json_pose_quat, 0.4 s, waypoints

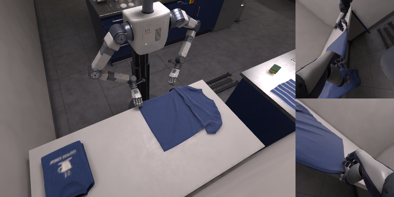R 270 -191 25, 41 -5 -91, 90 -13 41, 30, tips 15 24 124, 21 70 125, 4 69 125, -12 70 122, -28 72 109. L 192 187 27, 26 -9 -96, -39 90 -19, 35, tips 15 -22 125, 21 -72 125, 4 -72 125, -13 -72 122, -28 -74 109. Base. Camera 996 -490 1183, -52 27 -81, 46 89 0
{"right": {"position": [0.270, -0.191, 0.025], "rotation": [0.157, 0.739, 0.640, 0.140], "gripper": 0.030, "thumb": [0.015, 0.024, 0.124], "index": [0.021, 0.070, 0.125], "middle": [0.004, 0.069, 0.125], "ring": [-0.012, 0.070, 0.122], "little": [-0.028, 0.072, 0.109]}, "left": {"position": [0.192, 0.187, 0.027], "rotation": [0.121, -0.213, 0.967, -0.074], "gripper": 0.035, "thumb": [0.015, -0.022, 0.125], "index": [0.021, -0.072, 0.125], "middle": [0.004, -0.072, 0.125], "ring": [-0.013, -0.072, 0.122], "little": [-0.028, -0.074, 0.109]}, "base": [0.000, 0.000, 0.000]}

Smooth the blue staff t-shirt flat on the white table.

{"right": {"position": [0.268, -0.191, 0.030], "gripper": 0.035, "thumb": [0.015, 0.022, 0.124], "middle": [0.004, 0.072, 0.125], "ring": [-0.012, 0.072, 0.122], "little": [-0.028, 0.074, 0.109]}, "left": {"position": [0.191, 0.187, 0.032], "gripper": 0.038, "thumb": [0.015, -0.021, 0.125], "index": [0.021, -0.073, 0.125], "middle": [0.004, -0.073, 0.125], "ring": [-0.013, -0.073, 0.122], "little": [-0.028, -0.076, 0.109]}}
